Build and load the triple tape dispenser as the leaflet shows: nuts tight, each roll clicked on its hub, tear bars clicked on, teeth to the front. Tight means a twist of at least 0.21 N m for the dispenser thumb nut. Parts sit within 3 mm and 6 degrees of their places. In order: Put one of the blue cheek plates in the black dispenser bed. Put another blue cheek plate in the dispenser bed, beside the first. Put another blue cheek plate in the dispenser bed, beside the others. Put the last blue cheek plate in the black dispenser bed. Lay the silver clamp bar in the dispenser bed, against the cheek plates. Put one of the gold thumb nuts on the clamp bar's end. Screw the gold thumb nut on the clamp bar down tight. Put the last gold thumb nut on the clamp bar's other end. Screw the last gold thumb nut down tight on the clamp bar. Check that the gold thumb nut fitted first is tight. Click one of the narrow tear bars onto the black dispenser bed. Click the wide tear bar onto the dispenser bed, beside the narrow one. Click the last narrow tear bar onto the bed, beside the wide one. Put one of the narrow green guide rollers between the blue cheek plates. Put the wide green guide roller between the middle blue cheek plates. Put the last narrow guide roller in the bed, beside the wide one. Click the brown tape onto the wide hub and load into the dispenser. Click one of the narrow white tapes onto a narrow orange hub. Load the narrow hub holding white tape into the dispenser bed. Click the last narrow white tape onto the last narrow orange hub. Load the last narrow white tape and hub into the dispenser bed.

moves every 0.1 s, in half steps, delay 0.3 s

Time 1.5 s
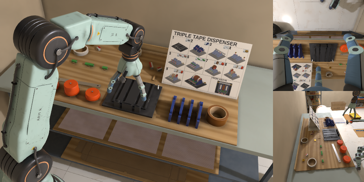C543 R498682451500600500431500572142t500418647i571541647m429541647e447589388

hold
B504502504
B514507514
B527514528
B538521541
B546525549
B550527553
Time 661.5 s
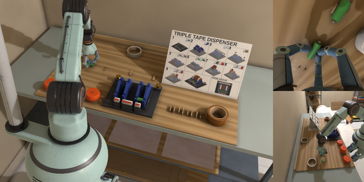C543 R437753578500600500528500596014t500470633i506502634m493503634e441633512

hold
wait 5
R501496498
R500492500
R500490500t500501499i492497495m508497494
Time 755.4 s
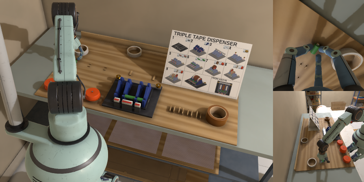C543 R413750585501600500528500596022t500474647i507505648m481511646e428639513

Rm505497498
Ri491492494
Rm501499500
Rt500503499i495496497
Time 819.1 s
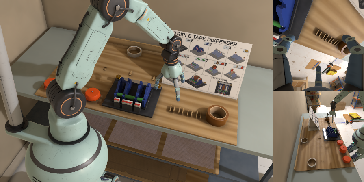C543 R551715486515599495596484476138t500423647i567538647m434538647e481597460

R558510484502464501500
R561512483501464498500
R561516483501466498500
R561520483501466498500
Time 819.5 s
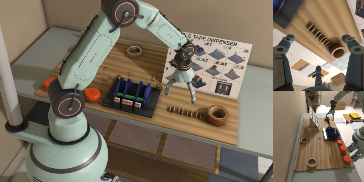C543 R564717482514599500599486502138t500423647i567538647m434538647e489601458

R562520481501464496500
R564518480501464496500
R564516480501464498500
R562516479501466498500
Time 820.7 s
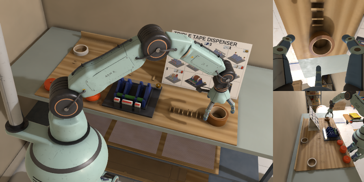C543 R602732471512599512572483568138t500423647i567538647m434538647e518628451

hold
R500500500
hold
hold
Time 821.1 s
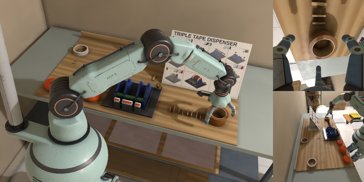C543 R604736470512599512571483568138t500423647i567538647m434538647e521633450

hold
R500504500
R500508500
R500510500
R500510500
R498510499
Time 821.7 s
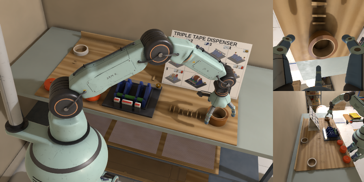C543 R604737470512599512571483568138t500423647i567538647m434538647e521633450

R497510501
R497512501
R500512500
R501512498
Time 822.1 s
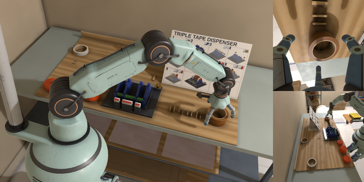C543 R604739470512599512571483568138t500423647i567538647m434538647e521634451

R498510499
R498512499
R498512499
R501512498
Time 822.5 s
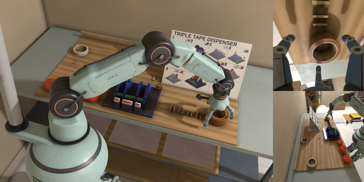C543 R603742470512599512571483568138t500423647i567538647m434538647e522635451

R501510498
R500510500
R500508500
R500504500
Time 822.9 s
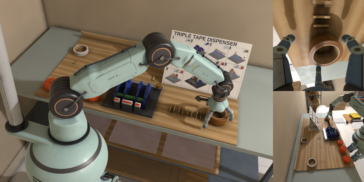C543 R603744470512599512571483568138t500423647i567538647m434538647e523636451

hold
hold
Rt500505500i496498500m504497500
hold
Ri496498500m504497500
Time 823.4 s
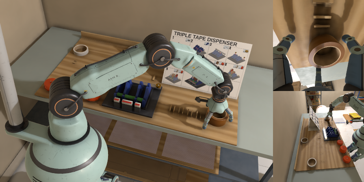C543 R603746470512599512571483568138t500423647i567538647m434538647e523637451

Rt500503500i496498500m504498500
Ri496497500m504498500
Rt500502500i496497500m504498500
Rt500503500i496497500m504498500
Ri496498500m500501500
Rt500503500i496498500m500501500
Rt500503499i499500500
Rt500503499
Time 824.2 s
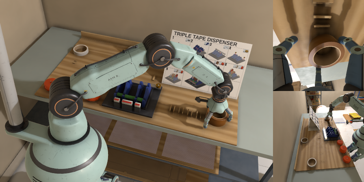C543 R603746470512599512571483568121t500430647i558533647m441534647e523637451

Rt500503500
Rt500503500
Rt500503500
Rt500503500
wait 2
Rt500501500
Rt500500501i495497501m505497501
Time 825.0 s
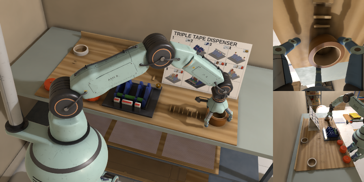C543 R603746470512599512571483568115t500439647i557533647m441534646e523637451

Rt500505501i489494501m511493502
Rt500510501i482490501m518489502
R500502500t500512500i480489500m520489501
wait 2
Rt500501500
hold
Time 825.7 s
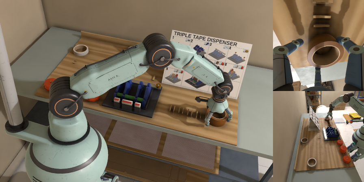C543 R603746470513598512571483568104t500448648i555528647m443530647e523637451

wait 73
Rt500508499i471488498m529487499
Rt500515498i463484495m537483496
Ri462484495m538483496
Rt500508498
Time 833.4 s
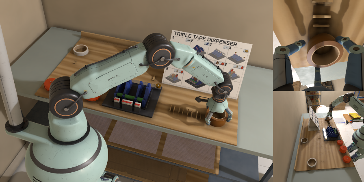C543 R604746470513598512571482568100t500451647i555527647m443529647e523637451

hold
Rm539486495
hold
Ri462487494
R499502497
R499496497i462488494m538487495
R498490499
R500480500m538488496
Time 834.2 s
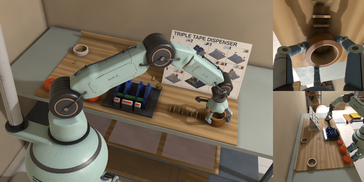C543 R604745470513598512571482568091t500460646i554522647m443524647e523637451

R500472500
R500470500i462490495
R500474500
R500484500
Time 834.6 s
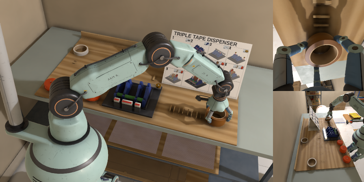C543 R603743470512598512571483568091t500459646i554521647m443524647e522636451

R500494500
hold
Ri462490494
hold
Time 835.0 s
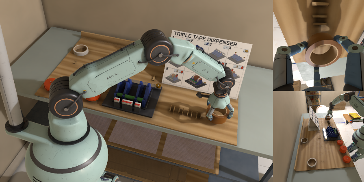C543 R603738470512599512571483568091t500459646i554521647m443524647e521633450

Rm539489496
hold
Ri462491494
R498496499
R492480504501500498500
R483460507
R471440509
R463430510
R451438513
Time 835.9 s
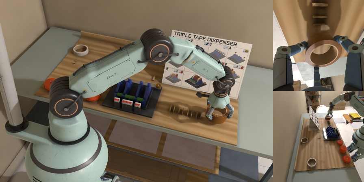C543 R603737470513598512571482568091t500459646i554521647m443524647e520632451

R439452517
R427470521
R420482523m539490496
R414488523
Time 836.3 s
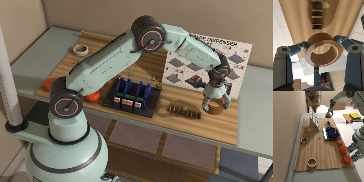C543 R595724473513598512571482568091t500459646i554521647m443524647e512619451

R412490522
R412490522
R411490524501500503500i461492494
R411488526t500506499
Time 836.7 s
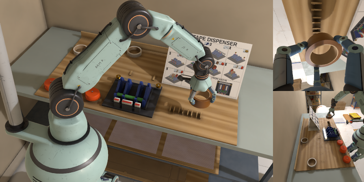C543 R577719478514598512571482568091t500459646i554521647m443524647e499607454

R412486527
R415486526
R415488526
R416490524
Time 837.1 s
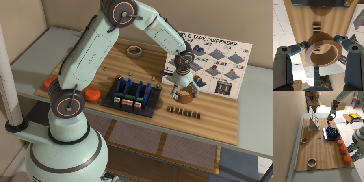C543 R558717483513598513571482568091t500459646i554521647m443524647e486598455

R416492522
R414494521
R410496522
R409496519
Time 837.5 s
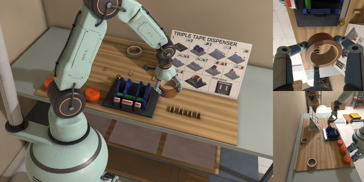C543 R539714489513598513571482568091t500459646i554521647m443524647e474592455

R409496517
R409498517
R410500516
R412502516
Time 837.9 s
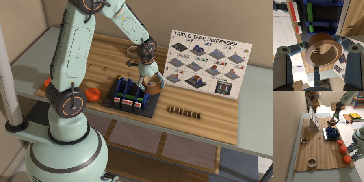C543 R519713493513598513571482568091t500459646i554521647m443524647e462588453

R413500519
R415500519
R413500521
R414500521
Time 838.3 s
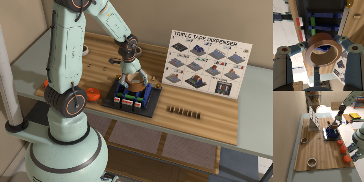C543 R500713497513598513571482568091t500460646i554522647m443524647e453585449

R414500521
R413500519
R408500515i461493494m540491495
R406500514
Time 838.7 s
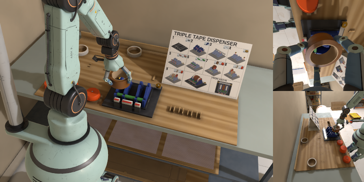C543 R481714501513598513571482568091t500460646i554521647m444524647e447583446

R409502513
R411506514
R408508515
R408508515
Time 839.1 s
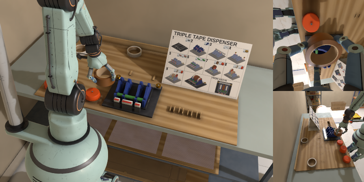C543 R461714505514598513571481568091t500460646i554522647m444524647e445583444

R409506513t500505500
R404506514
R404508514
R420520512t500505499i460493494
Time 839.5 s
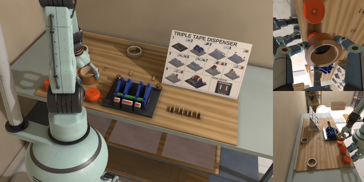C543 R441715508514598513571481568091t500460646i554522647m444524647e443584448

R442532510
R468536506
R489534502
R499520502
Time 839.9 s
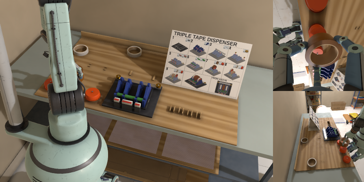C543 R422718511514598513571481568091t500460647i554522647m444524647e437586456

hold
R500498500
hold
hold
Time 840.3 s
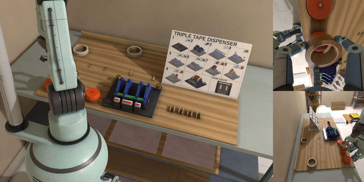C543 R418724512513598513571482568091t500460647i554522647m444524647e433589464

hold
R500502500m541491495
R503504499
R503506499497500501500
R500506500t500504499
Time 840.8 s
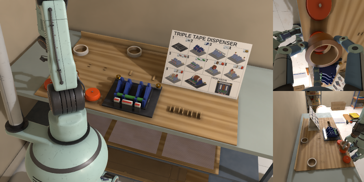C543 R417724512513598513571482568091t500460647i554522647m444524647e433589463

R498506499
R499504497
R501504498
R500506500
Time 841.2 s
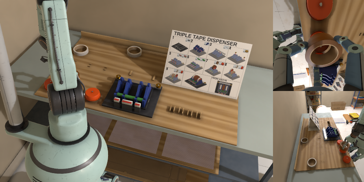C543 R418726511512599512571483568091t500460647i554522647m444524647e433589465

R500506500
R500506500
R501506498
R501504498
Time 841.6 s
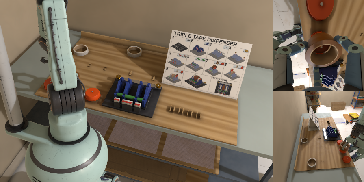C543 R418727511512599512571483568091t500460646i554522647m444524647e433590466

R500504500
R500506500
R500506500
R500506500
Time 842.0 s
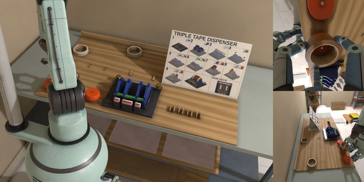C543 R418728511512599512571483568091t500460646i554522647m444524647e432590467

R500506500
R500506500
Ri459492493
hold
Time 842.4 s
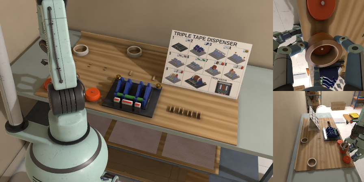C543 R418730511512599512571483568091t500460646i554522647m444524647e432591468

hold
R500502500
R500506500
R500510500m542492495
R500510500
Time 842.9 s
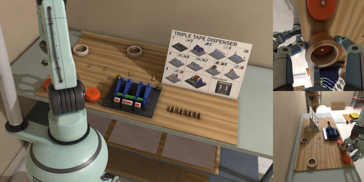C543 R418731511512599512571483568091t500460646i554522647m444524647e431592469

R500510500
R500510500t500503499i459493493
R500510500
R501510498
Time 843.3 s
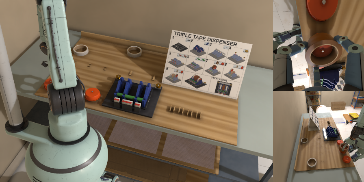C543 R418733511512599511571483568091t500460646i554522647m444524647e431593471

R501510498
R500510500
R499510502
R499510502t500503500m542491495
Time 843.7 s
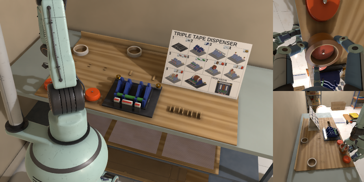C543 R418735511512599512571483568091t500460646i554522647m444524647e430594473

R498508499
R500504500
R500502500
R500502500
